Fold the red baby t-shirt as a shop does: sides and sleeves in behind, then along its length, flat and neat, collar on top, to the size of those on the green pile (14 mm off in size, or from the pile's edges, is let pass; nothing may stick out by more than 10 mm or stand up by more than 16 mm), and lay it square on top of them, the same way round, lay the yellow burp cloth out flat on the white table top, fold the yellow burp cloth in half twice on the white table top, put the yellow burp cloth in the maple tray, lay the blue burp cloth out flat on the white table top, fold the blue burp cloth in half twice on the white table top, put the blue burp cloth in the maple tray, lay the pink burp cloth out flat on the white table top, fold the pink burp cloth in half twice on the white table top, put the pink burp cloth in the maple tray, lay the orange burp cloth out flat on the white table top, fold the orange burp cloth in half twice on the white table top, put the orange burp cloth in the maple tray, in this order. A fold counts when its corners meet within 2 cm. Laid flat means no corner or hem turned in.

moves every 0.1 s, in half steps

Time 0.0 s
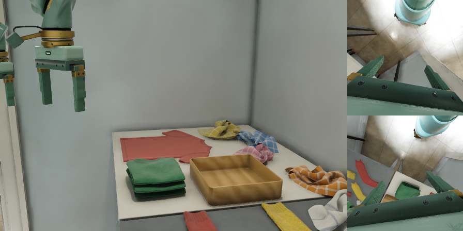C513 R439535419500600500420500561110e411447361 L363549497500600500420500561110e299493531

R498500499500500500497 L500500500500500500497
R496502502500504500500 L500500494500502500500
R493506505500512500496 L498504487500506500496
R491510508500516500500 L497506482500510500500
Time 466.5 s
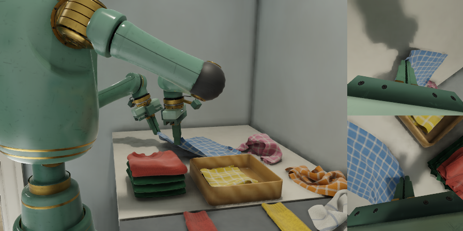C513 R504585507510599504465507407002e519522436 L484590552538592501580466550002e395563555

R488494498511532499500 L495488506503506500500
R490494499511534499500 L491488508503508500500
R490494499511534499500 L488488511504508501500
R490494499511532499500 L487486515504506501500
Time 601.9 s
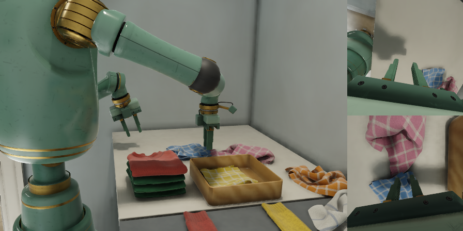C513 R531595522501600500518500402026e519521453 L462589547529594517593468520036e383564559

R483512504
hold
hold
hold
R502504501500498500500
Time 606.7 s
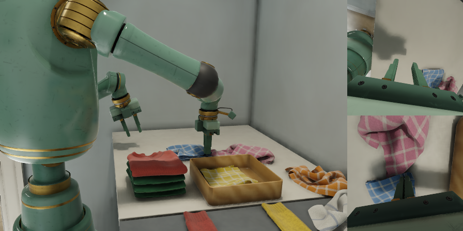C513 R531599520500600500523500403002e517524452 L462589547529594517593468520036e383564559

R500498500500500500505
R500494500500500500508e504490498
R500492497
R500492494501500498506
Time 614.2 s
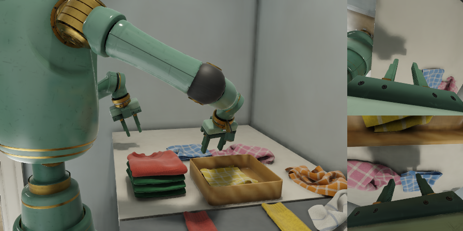C513 R534593513483589541410503457057e517522426 L462589547529594517593468520036e383563559

R499502502496476492495
R500502500495474490500
R500500500495472490500
R499500502495472490500
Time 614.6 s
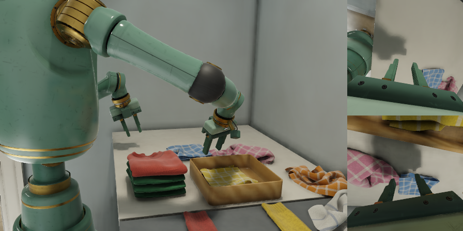C513 R534594513482592536419506442052e518522430 L462589547529594517593468520036e383563559

R499502502493470489494
R500502500493468489500
R500502500493468489500
R502502501493468489500
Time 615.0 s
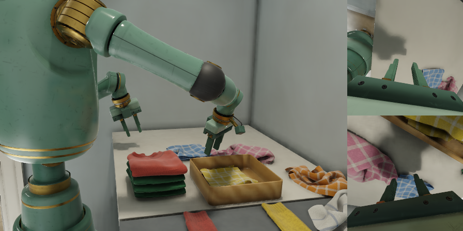C513 R534595513482595526438509422046e519522434 L462589547529594517593468520036e383563559

R500502503493468489493
R499502502495468488500
R500500500495468488500
R500500500493468489500
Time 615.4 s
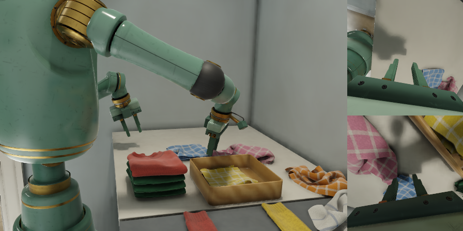C513 R534595514485597517460510409039e519522439 L462589547529594517593468520036e383563559

R500502500493468489494
R499502502493468489500
R499502502493470489500
R499502502495472490500
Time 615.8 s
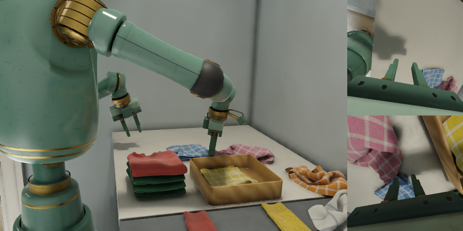C513 R534595514489599510481508402033e519522442 L462589547529594517593468520036e383563559

R497502503495472490495
R499500502495474490500
R500500500495476490500
R500502500496478492500
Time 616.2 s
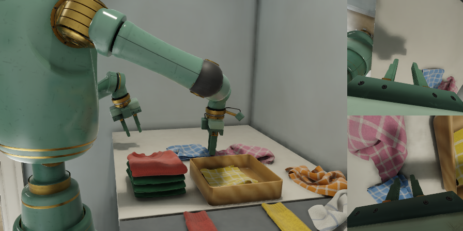C513 R534596514495600504505504400028e519522445 L462589547529594517593468520036e383563559

R499502502496478492497
R499500502497482495500
R499500502497486495500
R500500500498490496500
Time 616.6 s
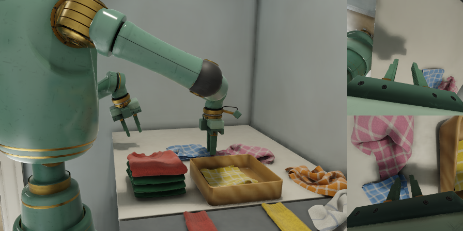C513 R534596515500600501519501402025e519522446 L462589547529594517593468520036e383563559

hold
hold
R498500499
R498508499
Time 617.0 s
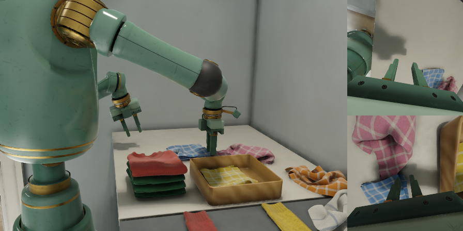C513 R534597515500600501521500402025e519522446 L462589547529594517593468520036e383563559

R500516500502502501500
R500520500
R498522499503500500500
R497520500504500501500
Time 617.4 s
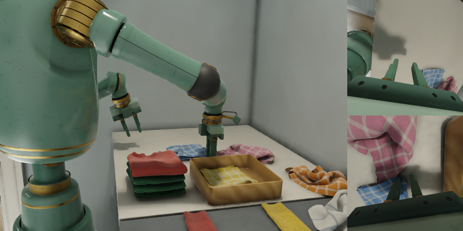C513 R534602514500600502521502402025e518524447 L462589547529594517593468520036e383563559

R499516502
R500510500
R498508499
R498506499
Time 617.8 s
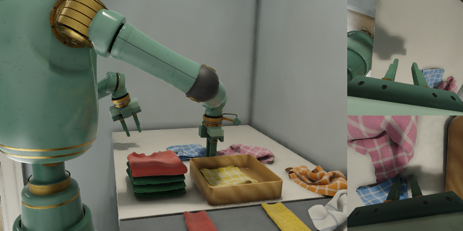C513 R534603515499600504520504402025e517525446 L462589546529594517593468520036e383563559

R498504499498500499494
R499502502
R499502504497500500494
R498502506
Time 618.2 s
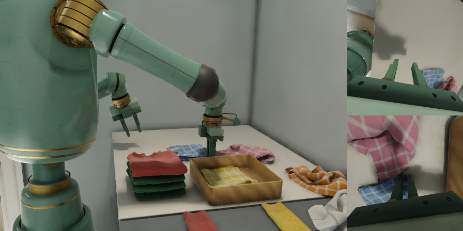C513 R534602515499600503520503402012e517525447 L462589547529594517593468520036e383563559

R498502506500500500496
R498502506
R499502504500500500495
R499502504
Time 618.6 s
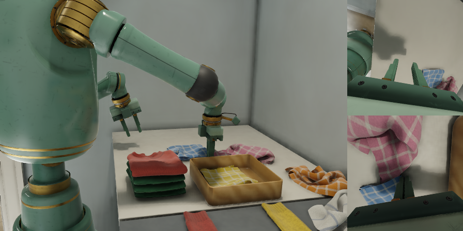C513 R533602517499600503520503402002e517525448 L462589547529594517593468520036e383563559

hold
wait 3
R499500502
R497498503
R497496503498498499500
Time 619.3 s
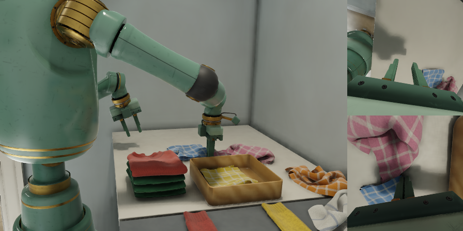C513 R533602517499600503520503402002e517525449 L462589547529594517593468520036e383563559

R499494502
hold
R500498500
hold
hold
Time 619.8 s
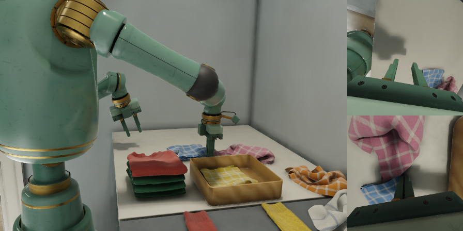C513 R533601517499600502521503402002e517525449 L462589547529594517593468520036e383563559

R500498500501500498514
R500498500501500498507
hold
R498498499
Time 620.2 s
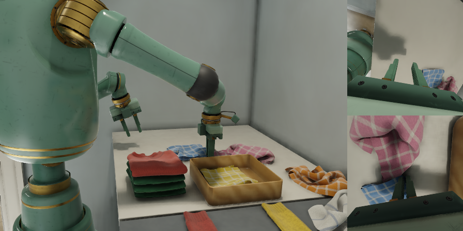C513 R533601518500600503521503402008e517525449 L462589547529594517593468520036e383563559

R498496499
R500496500
hold
hold
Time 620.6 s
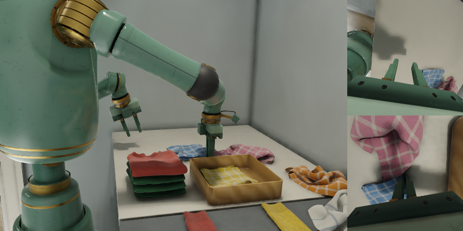C513 R533601518500600503521503402008e517524449 L462589547529594517593468520036e383563559

R499498502503500503500
R499498502506500502500
R499498502509500502500
R498496506509500502500
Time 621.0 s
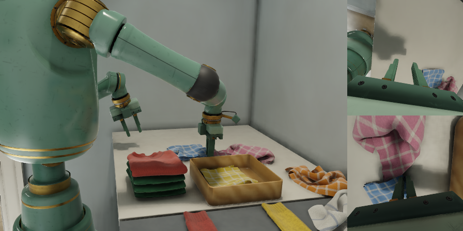C513 R533601518498600507521507403008e517525447 L462589547529594517593468520036e383563559

R498496509507500504500
R499498510506500502500
R497500510504500501500
R495500512
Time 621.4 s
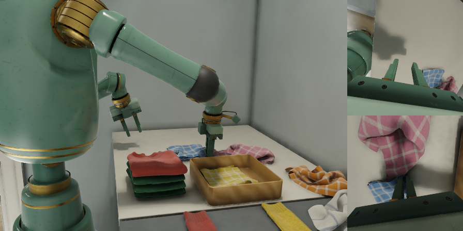C513 R533600520497599512521512403008e517525447 L462589547529594517593468520036e383563559

hold
hold
hold
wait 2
R499504502
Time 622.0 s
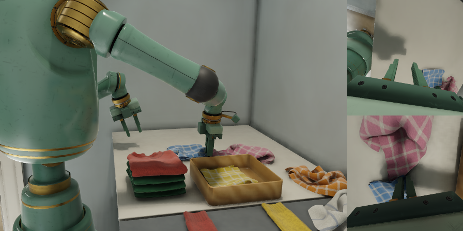C513 R533600521497599512521512403008e517525447 L462589547529594517593468520036e383563559

R499508502
R498510499
R498510499
R500510500
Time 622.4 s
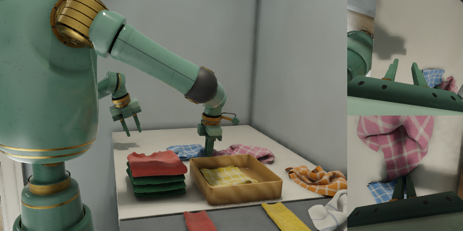C513 R532602521497599512521512403008e516526448 L462589547529594517593468520036e383563559

hold
R498506499
hold
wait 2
R501504498
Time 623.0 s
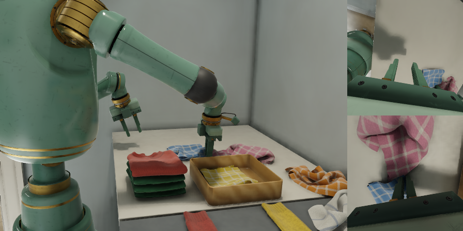C513 R532602521497599512521512403008e516526448 L462589547529594517593468520036e383563559

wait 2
R498506499
R498504499
R498498499
R500492500
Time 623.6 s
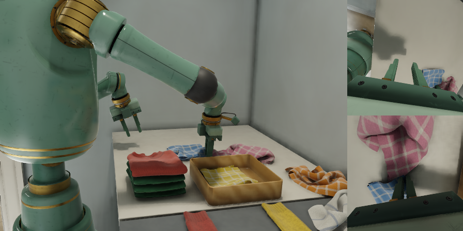C513 R532602521497599512521512403008e516526448 L462589547529594517593468520036e383563559

R500486500
R500480500
R501480498500502497500
R501482498
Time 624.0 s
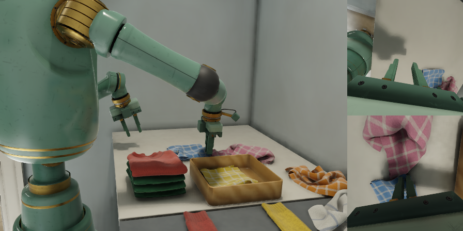C513 R533598521498599512520512403008e517525447 L462589547529594517593468520036e383563559

R500488500502510504500
R500492500504520508507
R498494499502526510500
R498494499502528510505
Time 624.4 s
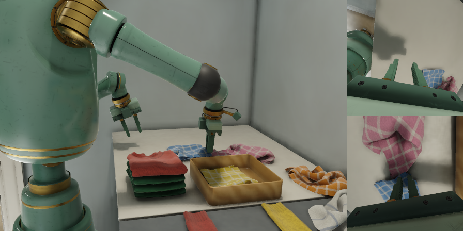C513 R533596521495599514510514401015e518524446 L462589547529594517593468520036e383563559

R500494497502530513500
R501494496504530514505
R501494496505532512500
R500494494504532511504
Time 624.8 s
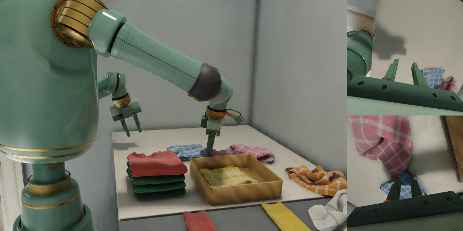C513 R533595520489598519482517403025e518524443 L462589547529594517593468520036e383563559

R500494494502532513500
R501496496504532514505
R500496494504534514500
R498496493504534511505
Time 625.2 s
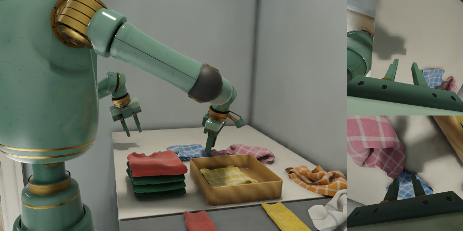C513 R533594519485596524456516411034e518524439 L462589547529594517593468520036e383563559

R500496494504532511500
R501496493504532514505
R499498492504532514500
R499498492504530511504
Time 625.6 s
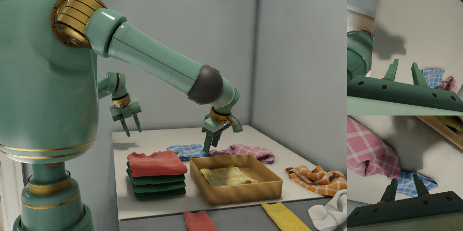C513 R533594518483593531434513426044e518524435 L462589547529594517593468520036e383563559

R501496490504530511500
R499498492504528511504
R501500490504528511500
R502498491504528511500
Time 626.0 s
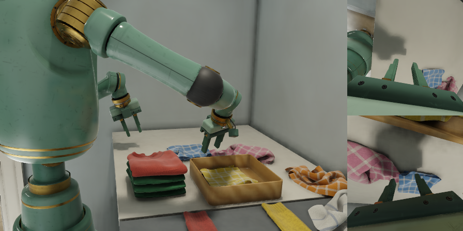C513 R533593515483591538418508443052e517524430 L462589547529594517593468520036e383563559

R501498493502524510500
R499498492502522510500
R501498493504522508500
R501498493502522507509
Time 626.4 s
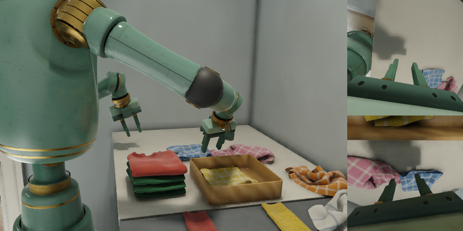C513 R534593514484589543409503459052e516524426 L462589547529594517593468520036e383563559

R500500494502518507500
R500500494502514507500
R498500496500508503500
hold
